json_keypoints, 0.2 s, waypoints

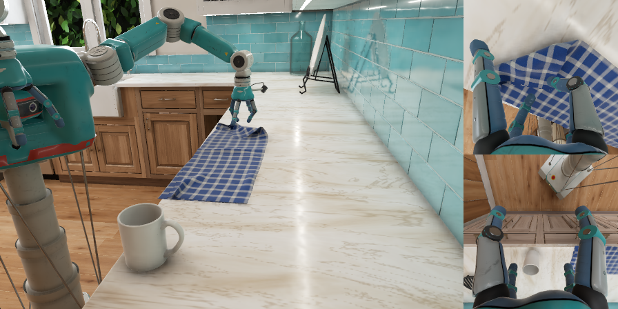R 418 1 233, 0 0 -100, 0 100 0, 126, tips 0 -73 123, 72 0 123, 0 72 123, -72 0 123. L 154 723 66, -1 -1 -100, 87 50 -1, 30, tips 0 22 123, 92 0 113, 0 -22 123, -92 0 112. Camera 1141 -23 401, -77 53 -36, 58 81 -3
{"right": {"points": [418.4, 0.8, 352.8, 418.2, -72.3, 232.8, 418.2, 73.8, 232.8], "thumb": [0.0, -72.5, 123.2], "index": [72.4, 0.0, 123.3], "middle": [0.0, 72.4, 123.3], "ring": [-72.4, 0.0, 123.3]}, "left": {"points": [155.2, 723.6, 185.9, 175.8, 735.5, 65.7, 132.4, 710.4, 66.2], "thumb": [0.0, 22.0, 122.5], "index": [91.6, 0.0, 112.6], "middle": [0.0, -21.5, 123.4], "ring": [-92.5, 0.0, 111.8]}}

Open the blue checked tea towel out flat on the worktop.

{"left": {"points": [153.3, 720.4, 184.8, 174.5, 728.8, 64.5, 129.5, 711.0, 65.0], "thumb": [0.0, 21.0, 123.5], "index": [96.2, 0.0, 108.1], "middle": [0.0, -20.5, 123.4], "ring": [-95.2, 0.0, 109.3]}}
